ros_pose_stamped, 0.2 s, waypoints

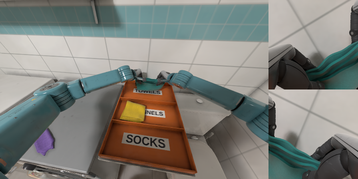R 697 -72 105, 31 34 -89, 94 -1 33, 6, tips 14 32 125, 22 53 126, 4 53 126. L 699 46 104, 32 -26 -91, -94 1 -33, 7, tips 15 -31 125, 21 -52 126, 4 -54 125. Base. Head 9 40. Camera 174 13 466, 76 11 -65, 15 -99 0
right_pose: {position: {x: 0.6971, y: -0.0717, z: 0.1048}, orientation: {x: -0.669, y: -0.704, z: -0.238, w: 0.005}}
right_gripper: {position: 0.0064}
right_thumb: {thumb_x: 0.0145, thumb_y: 0.0317, thumb_z: 0.1253}
right_index: {index_x: 0.0215, index_y: 0.0528, index_z: 0.1256}
right_middle: {middle_x: 0.0042, middle_y: 0.0533, middle_z: 0.1262}
left_pose: {position: {x: 0.6993, y: 0.0456, z: 0.1044}, orientation: {x: -0.672, y: 0.710, z: -0.208, w: 0.026}}
left_gripper: {position: 0.0072}
left_thumb: {thumb_x: 0.0154, thumb_y: -0.0308, thumb_z: 0.1252}
left_index: {index_x: 0.0212, index_y: -0.0524, index_z: 0.1259}
left_middle: {middle_x: 0.0039, middle_y: -0.0536, middle_z: 0.1254}
base: {forward: 0.0000, left: 0.0000, turn_left: 0.000}
head: {pan: 0.149, tilt: 0.701}

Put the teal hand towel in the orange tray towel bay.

right_pose: {position: {x: 0.6942, y: -0.0710, z: 0.1029}, orientation: {x: -0.664, y: -0.707, z: -0.244, w: 0.001}}
right_gripper: {position: 0.0000}
right_thumb: {thumb_x: 0.0172, thumb_y: 0.0526, thumb_z: 0.1185}
right_index: {index_x: 0.0201, index_y: 0.0417, index_z: 0.1213}
right_middle: {middle_x: 0.0047, middle_y: 0.0459, middle_z: 0.1226}
left_pose: {position: {x: 0.6964, y: 0.0462, z: 0.1014}, orientation: {x: -0.670, y: 0.710, z: -0.213, w: 0.033}}
left_gripper: {position: 0.0000}
left_thumb: {thumb_x: 0.0171, thumb_y: -0.0516, thumb_z: 0.1183}
left_index: {index_x: 0.0199, index_y: -0.0398, index_z: 0.1208}
left_middle: {middle_x: 0.0045, middle_y: -0.0479, middle_z: 0.1227}
head: {pan: 0.148, tilt: 0.701}
